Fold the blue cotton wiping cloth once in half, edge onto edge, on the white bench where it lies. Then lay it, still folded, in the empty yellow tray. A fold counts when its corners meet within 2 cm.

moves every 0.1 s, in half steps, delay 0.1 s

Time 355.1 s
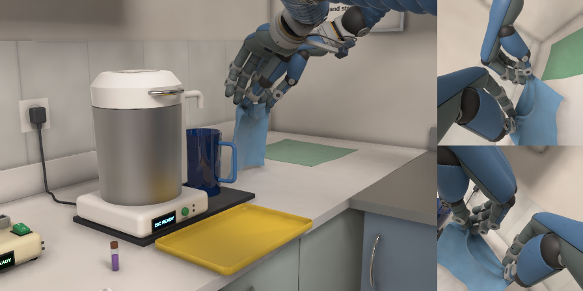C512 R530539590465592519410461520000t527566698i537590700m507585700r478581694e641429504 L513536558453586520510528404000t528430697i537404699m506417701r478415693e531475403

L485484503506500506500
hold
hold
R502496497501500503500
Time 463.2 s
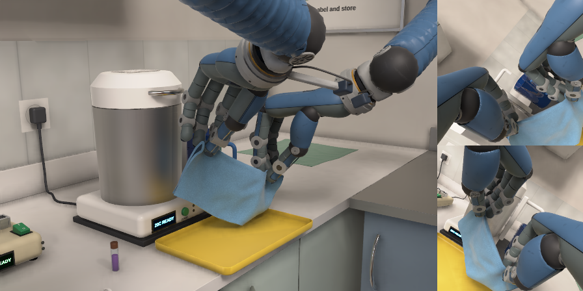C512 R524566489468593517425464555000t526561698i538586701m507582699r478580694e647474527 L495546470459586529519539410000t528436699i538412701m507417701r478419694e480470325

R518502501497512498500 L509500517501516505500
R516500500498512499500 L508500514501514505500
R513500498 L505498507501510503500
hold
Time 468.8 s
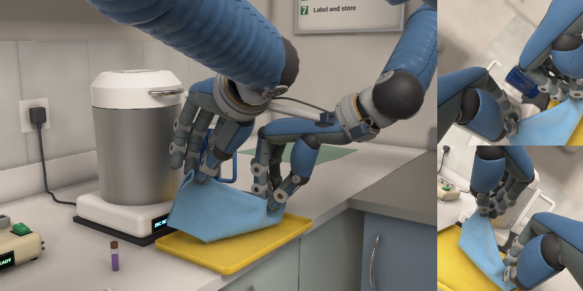C512 R522577477471594518426466558000t526562698i538586701m507582699r478580694e632480522 L490558463462587530512537408000t528436699i538412701m507417701r478419694e478476315

R493494508500502500500 L489496515501504505500
R498496503 L496496507
hold
L503496499502500501500
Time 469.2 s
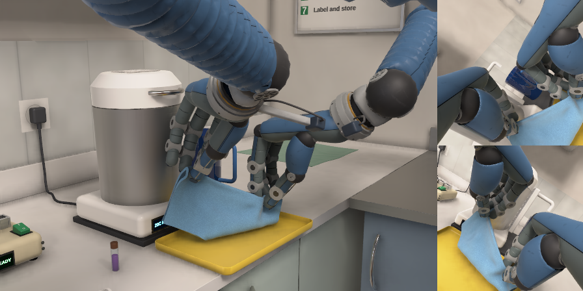C512 R521576479471594518427466560000t526562698i538586701m507582699r478580694e632480522 L487558467460586532508538408000t528436699i538412701m507417701r478419694e478477317

hold
hold
hold
L501496498
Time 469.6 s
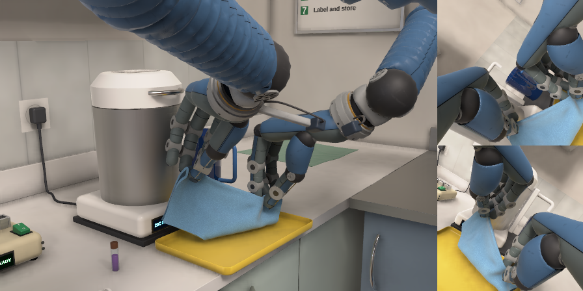C512 R521576479471594518427466560000t526562698i538586701m507582699r478580694e632480522 L487558466460586532508538408000t528436699i538412701m507417701r478419694e478477317

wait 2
R510500499 L511496497501498498500
R518502501500498500500 L520498493499496497500
R524504502 L528500491499496495500
R526504503501496498500 L530500492499496495500
R525506501 L528504491499496495500
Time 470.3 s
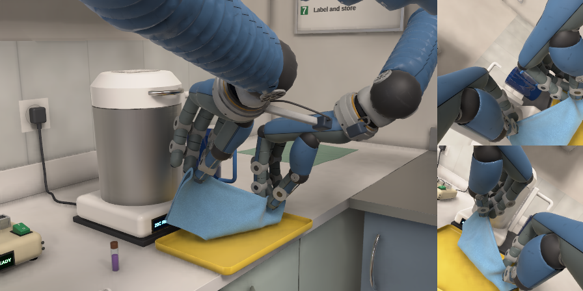C512 R524577479471594518427466559000t526562698i538586701m507582699r478580694e634480523 L491559465462587531511538408000t528436699i538412701m507417701r478419694e478477317

R522508499502496497500e512510507 L525510489499494495500
R519510495502496497500 L520516486497494494500
R517508494502496497500 L516518484498494492500
R515508495502496497500 L515520483498494492500
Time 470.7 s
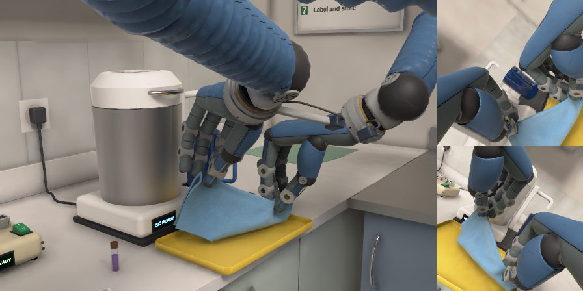C512 R526578479472594518425466557000t526562698i538586701m507582699r478580694e636481524 L494561464463588530515537408000t528436699i538412701m507417701r478419694e478478318

R513506494502496497500 L511520481498492492500
R510504494 L508520482500492493500
R507502495501496498500 L506522482500494493500
R505502496 L503522483500494493500
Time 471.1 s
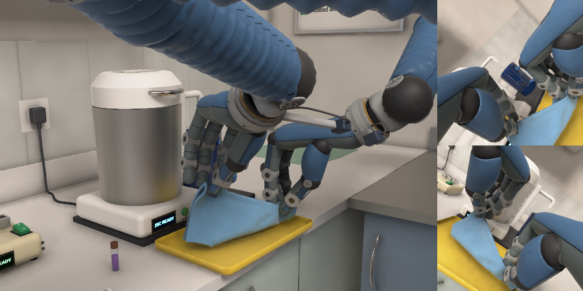C512 R528580478473594519423467555000t526562698i538586701m507582699r478580694e636481524 L496564461467590528521536409000t528436699i538412701m507417701r478419694e478480318

L500522484500494493500
L500514488
R503498499
hold
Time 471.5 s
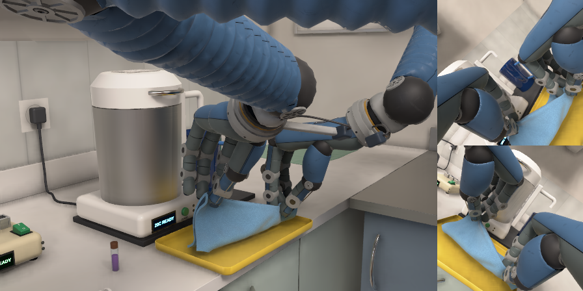C512 R529580478473594519423467554000t526562698i538586701m507582699r478580694e637481524 L496568459469591527525535410000t528436699i538412701m507417701r478419694e477483316

L504498498
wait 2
R504496498501498498500 L508496491501496498500
R505496496501496498500 L512496484499494497500
R506494494501494498500 L517498475500492496500
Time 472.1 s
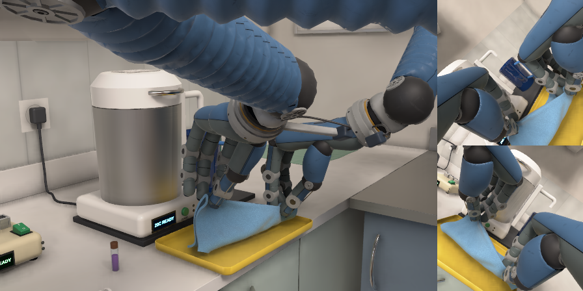C512 R529580478473595519422467554000t526562698i538586701m507582699r478580694e637481524 L496568458469591526526535410000t528436699i538412701m507417701r478419694e477483316

R504494493 L518498473500492496500
R504492493503494499500 L518500473500492496500
R504494493 L517500475500492496500
R504494493503494499500 L517502475499492495500
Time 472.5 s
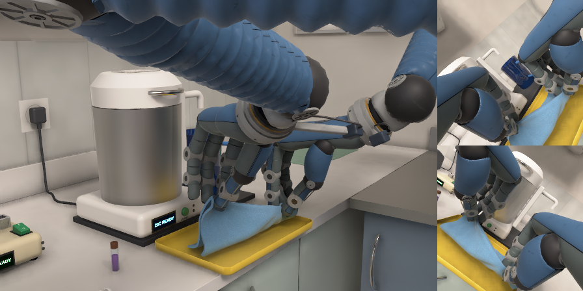C512 R529580477473595518421468551000t526562698i538586701m507582699r478580694e637480525 L499568454470592526530535411000t528436699i538412701m507417701r478419694e477484315

R504494493501494498500 L516504477499492495500
R504494493501494498500 L516508477499492495500
R504494493501494498500 L513510478499492495500
R504496493501494498500 L512512479499492495500
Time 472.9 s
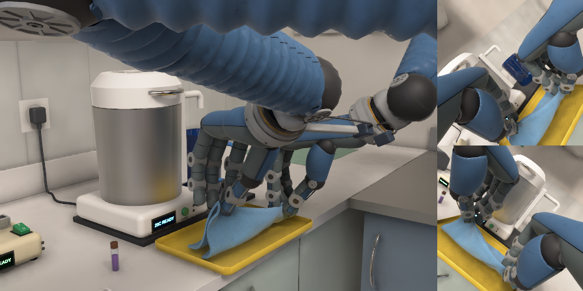C512 R530579476473595519419468548000t526562698i538586701m507582699r478580694e638479525 L501569450472593524536534413000t528436699i538412701m507417701r478419694e477485314

R503496495501494498500 L511510481499492495500
L508508486
hold
L502500497
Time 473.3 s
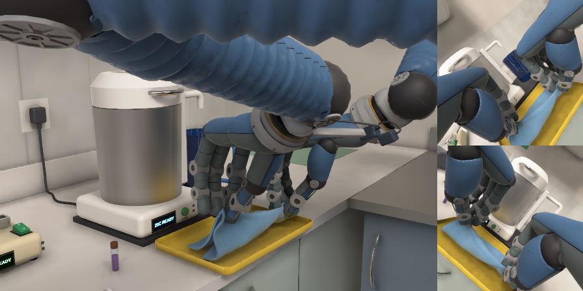C512 R530579475474595518417468545000t526561698i538586701m507582699r478580694e639478525 L503572447474594523541532414000t528436699i538412701m507417701r478419694e477487313

hold
hold
hold
R495488501502498501500 L496492500500498500500
R488480505 L490486501e499502495
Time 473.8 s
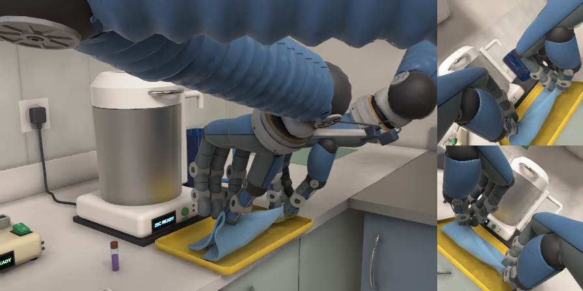C512 R530579475474595518417468545000t526561698i538586701m507582699r478580694e639478525 L503572447474594523541532414000t528436699i538412701m507417701r478419694e477487313

R482472508 L484482504
R480470507502498501500 L483480506500498500500
R479470508 L483482506
R479472508502498504500e503494502 L483482506502498501500
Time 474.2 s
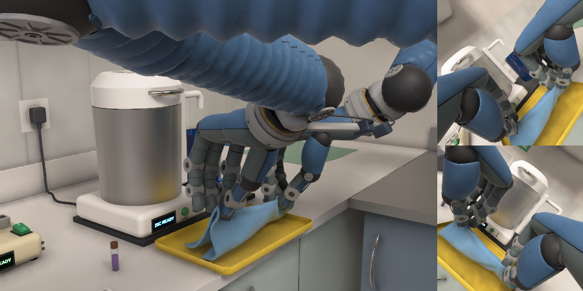C512 R526575477473594519416467544000t526562698i538586701m507582699r478580694e639474524 L499570448474594522542532415000t528436699i538412701m507417701r478419694e477486312

R480472511502498504500e501496498 L480484507503498502500
R479474513e503496502 L476488509
R477474512503498502500 L474490513505498503500
R476476514 L473492514505498503500
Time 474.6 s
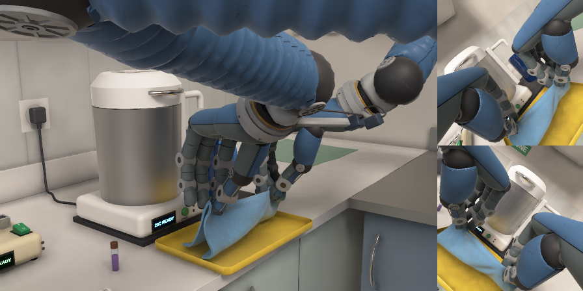C512 R522571479472594520416466542000t526562698i538586701m507582699r478580694e639472524 L495568450473593523542533416000t527436699i538412701m507417701r478419694e477485312

R476480514502498504500 L473496514507498504500
R476484514502498504500 L475498515506498506500
R478486515 L474498517
R480490514502500504500 L478498517504498505500
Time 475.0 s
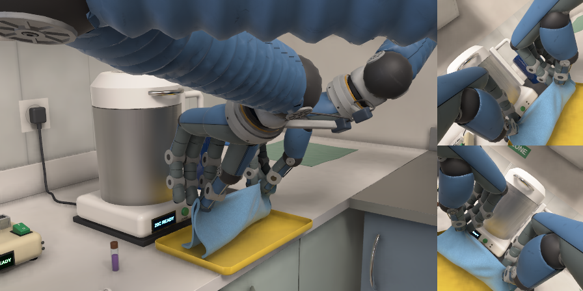C512 R518568482471593521416465541000t526562698i538586701m507582699r478580694e639471524 L490568453471592526542537417000t527436699i538412701m507417701r478419694e477486312

R487492511 L484498512
L493498505502500504500
hold
hold
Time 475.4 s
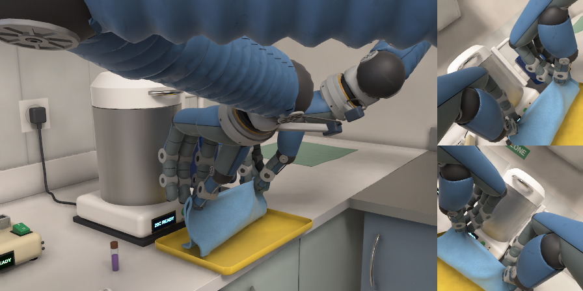C512 R516568483470593522416463541000t526562698i538586701m507582699r478580694e638471523 L488568454469591527542538418000t527436699i538412701m507417701r478419694e477487313

hold
hold
hold
R505496503 L507484504
R507494508 L511470509501502503500
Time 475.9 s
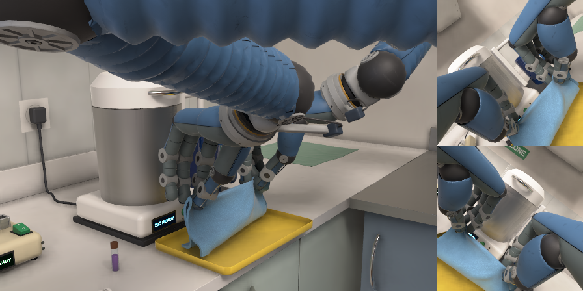C512 R516568483470593522417463541000t526562698i538586701m507582699r478580694e638471523 L488568454469591527542538418000t527436699i538412701m507417701r478419694e477487313

R509492512499500502500 L515458514500504504500
R510490515 L517454515499506506500
R510492515e520508509 L516452516498506508500
R510490515499500502500 L518452517499506506500
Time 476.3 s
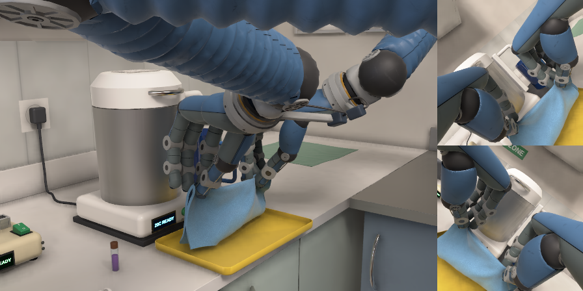C512 R517567485469593521417463541000t526562698i538586701m507582699r478580694e640470524 L490562456467590527539539417000t527436699i538412701m507417701r478419694e477484314

R508492514 L517454519498506508500
R507490516499500502500 L516454521499506509500
R506488517497500501500 L515456522501506510500
R506488517 L515458525503504511500
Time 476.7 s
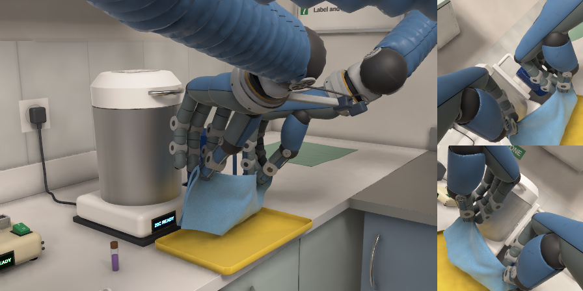C512 R518566488468593521417462541000t526562698i538586701m507582699r478580694e644471525 L492555460464589528534540415000t528436699i538412701m507417701r478419694e478479317

R506488517499500502500 L515458525503504511500
R503488518499500502500 L514460524503504511500
R496490523 L506464525503506511500
R487490527499500502500 L501472526505506512500
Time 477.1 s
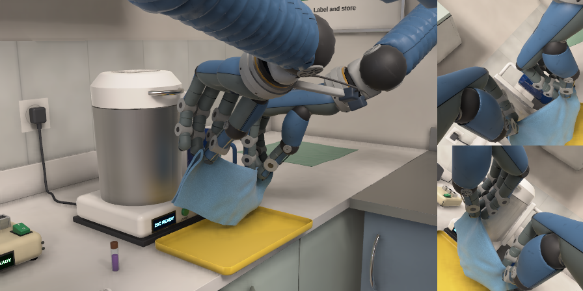C512 R518564492468593520417462542000t526562698i538586701m507582699r478580694e648470527 L494547465459586530529544415000t528436699i538412701m507417701r478419694e479475322

R479494527 L493482524506506513500
R476494525e495510501 L490490517507504511500
R482496515 L492494509
R492494507
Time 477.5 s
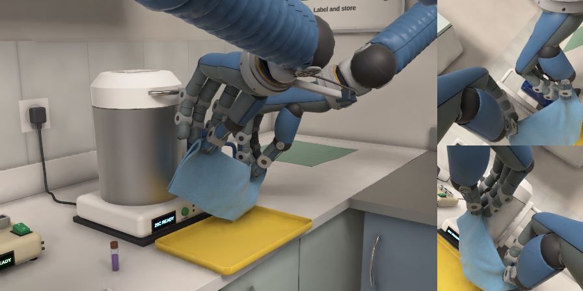C512 R514564496468593519417463542000t526562698i538586701m507582699r478580694e649470527 L492545469454582534524548415000t528436699i538412701m507417701r478419694e479475324

hold
hold
hold
R501498498
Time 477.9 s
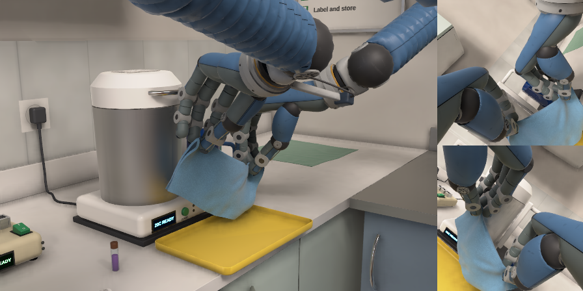C512 R514564497467593519417462542000t526562698i538586701m507582699r478580694e649470527 L492545469454582534524548416000t528436699i538412701m507417701r478419694e479475324

L501498498
hold
R499498497 L501498498
hold
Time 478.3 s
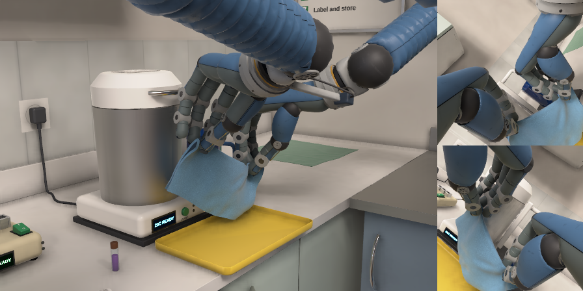C512 R514564497467593519417462542000t526562698i538586701m507582699r478580694e649470527 L492545469454582534524548416000t528436699i538412701m507417701r478419694e479475324

hold
L499498497499500502500
hold
hold
hold
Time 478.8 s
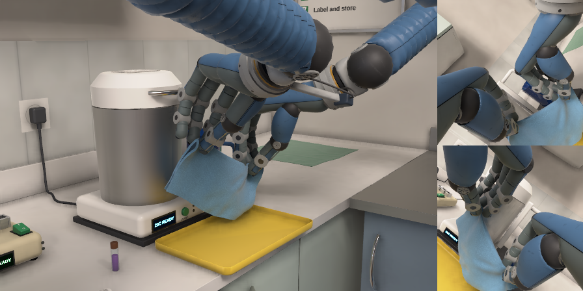C512 R514564497467593519417462542000t526562698i538586701m507582699r478580694e648471527 L492545469454582534523548416000t528436699i538412701m507417701r478419694e479475324

hold
hold
hold
hold
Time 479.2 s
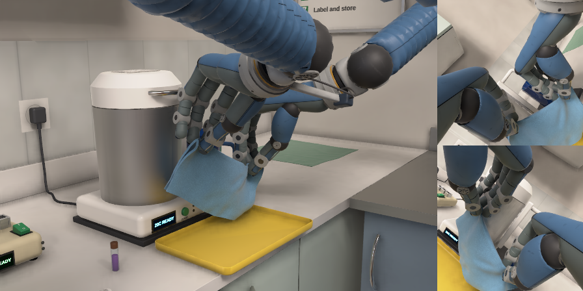C512 R514564497467593519417462542000t526562698i538586701m507582699r478580694e648471527 L492545469453582534523548416000t528436699i538412701m507417701r478419694e479475324

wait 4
R502498497
R507504492500502500500 L502504497500502500500e496518495
R510512487497506501500 L500512496500506500500e496520491
R515518483497508501500 L499518495499508502500e495522488
R515520479497508501500 L496520495499508502500
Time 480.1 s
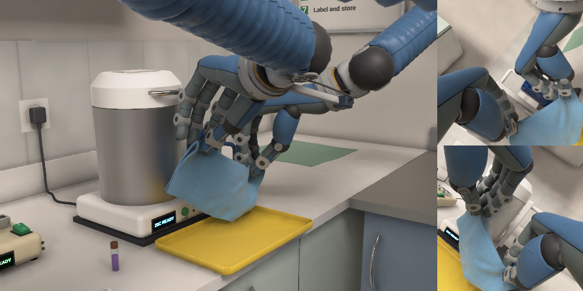C512 R515566495468593519419462544000t526562698i538586701m507582699r478580694e648472527 L492547469454582534521548415000t528436699i538412701m507417701r478419694e479477323

R516518477497508501500 L498520496497508501500
R517518475497508501500 L498518496497508501500
R519516476496510500500 L499516497497508501500
R519516476496510500500 L499514497497508501500
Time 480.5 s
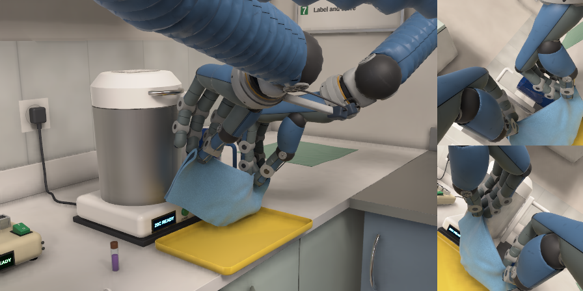C512 R518569492468593519421463549000t526562698i538586701m507582699r478580694e645475527 L491551469455582535517546413000t528436699i538412701m507417701r478419694e478478321

R519514476496510500500 L502514497496508500500
R519516476496508500500 L502514497496508500500
R518516473498506499500 L503514495496508500500
R518516473498506499500 L504514493497506498500
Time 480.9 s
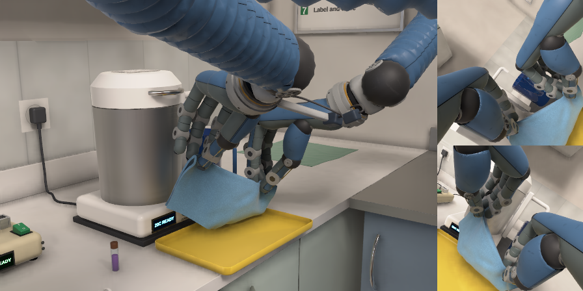C512 R520572488468593518424464554000t526562698i538586701m507582699r478580694e642477526 L491554469457583535513544411000t528436699i538412701m507417701r478419694e478478320

R515516474499506497500 L505514491495504497500
R515516474498506496500e476518493 L505514491495504497500
R515516474498504496500 L505514491494504499500
R514514476499504497500 L503514490494504499500
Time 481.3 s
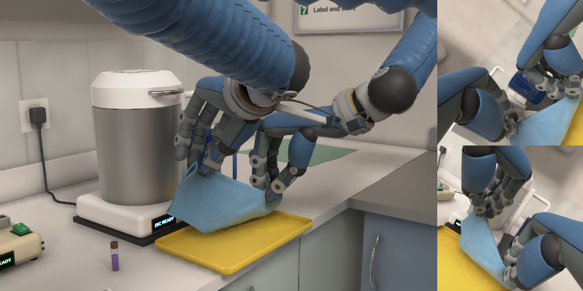C512 R523575484470594518426465557000t526562698i538586701m507582699r478580694e639479525 L492557467459585534511541410000t528436699i538412701m507417701r478419694e478478319

R511508481
L502502497498502499500
hold
R503498499
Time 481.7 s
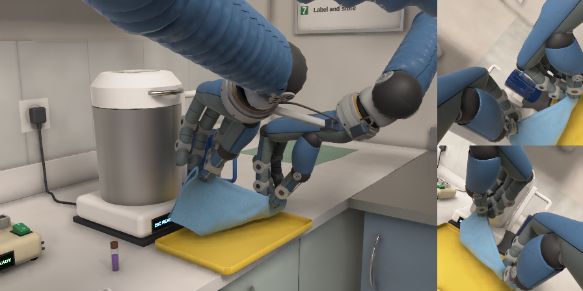C512 R524577481470594519426465558000t526562698i538586701m507582699r478580694e637480524 L492558467460586533510540409000t528436699i538412701m507417701r478419694e478478319

hold
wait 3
L504496498
hold
hold
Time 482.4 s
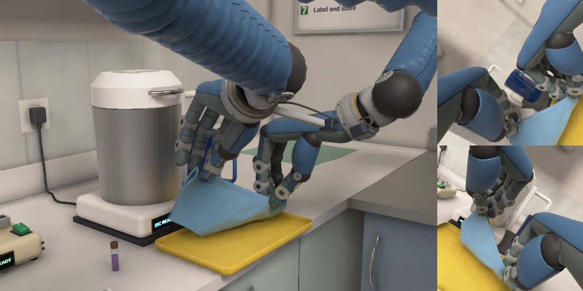C512 R524577482471594519426465558000t526562698i538586701m507582699r478580694e637480524 L492558467460586533510540409000t528436699i538412701m507417701r478419694e478478319

hold
R505500496 L501500494498500499500
R505504491499500497500 L503506490499498497500
R504506489 L504508486498498496500
R504506489 L503510483498498496500
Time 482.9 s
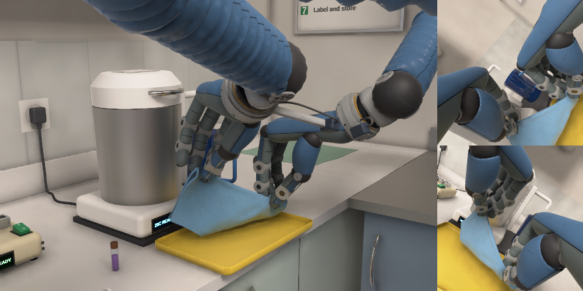C512 R524577481471594518426466558000t526562698i538586701m507582699r478580694e637480524 L492559466460586532510539409000t528436699i538412701m507417701r478419694e478478319

R504506489501498498500 L503510483498498496500
R505506487502498497500 L503512483499498495500
R505506487 L505512484499498495500
R504506489 L505510484
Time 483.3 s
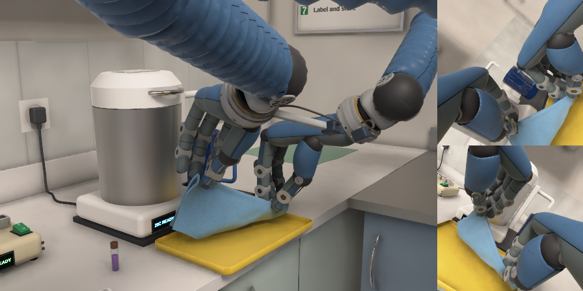C512 R525579480472594518425467557000t526562698i538586701m507582699r478580694e635480524 L493561464462587531513538408000t528436699i538412701m507417701r478419694e478479317

L504506489499498497500
hold
hold
hold
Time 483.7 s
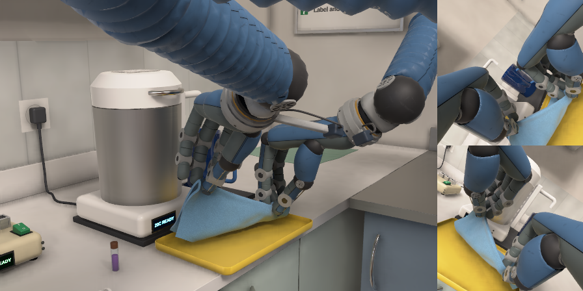C512 R525580478473594519425467557000t526562698i538586701m507582699r478580694e634481523 L493563462464588530515537408000t528436699i538412701m507417701r478419694e478480316

hold
hold
R503498495501498498500 L503500490498498499500
R504500493 L506504482499496497500
R503502490501496498500 L509508477499494495500
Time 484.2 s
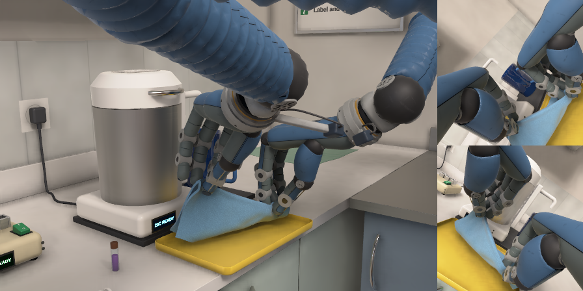C512 R525580478473595519424467556000t526562698i538586701m507582699r478580694e633481523 L493563461464589529516537408000t528436699i538412701m507417701r478419694e478479315

R503504490 L508512475499492495500
R502504492500496500500 L507512476499492495500
R504502493500496500500 L509512477499492495500
R504502493501496498500 L509512477500494493500
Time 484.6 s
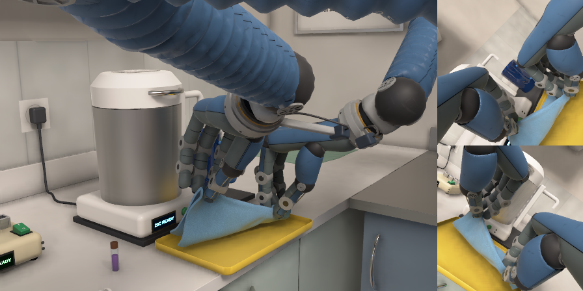C512 R525581477473595518423468555000t526562698i538586701m507582699r478580694e633481523 L494566457466590527521536409000t528436699i538412701m507417701r478419694e477481314

R504500493503496499500 L508512479500494493500
R502500492 L508514479500494493500
R501500494503496499500 L508514479500492493500
R501500494 L508514479499492495500
